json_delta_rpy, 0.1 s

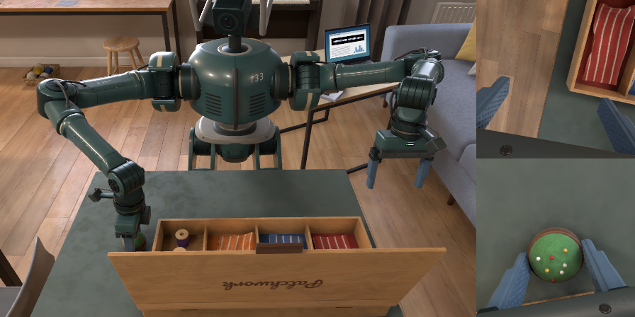R 471 -263 22, 0 -11 -99, -100 0 0, 57. L 462 358 202, 17 0 -98, 0 -100 0, 100. Base. Camera 1060 -9 746, -79 1 -62, 2 100 0

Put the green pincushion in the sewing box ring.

{"right": {"position": {"x": 0.0, "y": 0.0, "z": 9.0}, "rotation": {"roll": 0.0, "pitch": 0.0, "yaw": 1.0}, "grip": 0.43}}
